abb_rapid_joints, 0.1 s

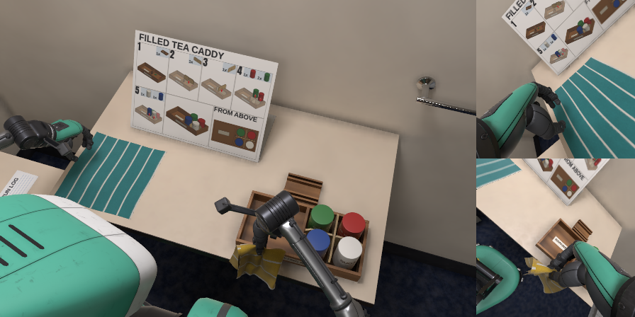R joints 32 62 -21 137 68 -101 47, 346 -209 151, -39 0 -92, 91 13 -38, 0, tips 14 39 125, 25 50 126, 6 52 126, -10 43 56, -22 42 51. L joints 70 83 -76 111 67 -44 25, 501 353 82, 0 0 -100, -98 17 0, 34, tips 15 -22 124, 24 -71 125, 6 -71 126, -10 -40 66, -21 -39 60. Torso joints 249. Base. Camera -45 -283 1072, 54 17 -82, 30 -95 0
T_ROB_R: MoveAbsJ [32.4,61.6,-21.0,137.1,68.2,-101.3,46.5], vmax, fine, tool0;
T_ROB_R: g_MoveTo 0.0;
T_ROB_R: Set_thumb [14.2,39.4,125.2];
T_ROB_R: Set_index [24.7,50.4,125.7];
T_ROB_R: Set_middle [6.4,52.4,125.8];
T_ROB_R: Set_ring [-10.1,43.0,56.1];
T_ROB_R: Set_little [-21.7,41.7,50.5];
T_ROB_L: MoveAbsJ [69.8,83.4,-76.4,110.5,67.3,-43.9,25.1], vmax, fine, tool0;
T_ROB_L: g_MoveTo 34.1;
T_ROB_L: Set_thumb [15.1,-22.1,124.4];
T_ROB_L: Set_index [23.8,-71.1,125.3];
T_ROB_L: Set_middle [6.3,-71.4,125.6];
T_ROB_L: Set_ring [-10.3,-40.1,65.9];
T_ROB_L: Set_little [-21.4,-38.8,59.7];
Set_torso [249.3];
Set_base [0.0,0.0,0.0];

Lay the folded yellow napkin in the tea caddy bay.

T_ROB_R: MoveAbsJ [31.9,61.7,-22.8,136.2,65.2,-102.2,49.7], vmax, fine, tool0;
T_ROB_R: Set_thumb [16.3,54.3,120.3];
T_ROB_R: Set_index [22.5,43.9,123.3];
T_ROB_R: Set_middle [5.8,45.7,122.4];
T_ROB_R: Set_ring [-10.7,42.5,55.8];
T_ROB_R: Set_little [-21.2,41.7,50.5];
T_ROB_L: g_MoveTo 34.3;
T_ROB_L: Set_thumb [15.2,-21.9,124.4];
T_ROB_L: Set_index [23.7,-71.1,125.3];
T_ROB_L: Set_middle [6.3,-71.4,125.5];
T_ROB_L: Set_little [-21.2,-38.8,59.8];
Set_base [-0.1,0.0,0.0];
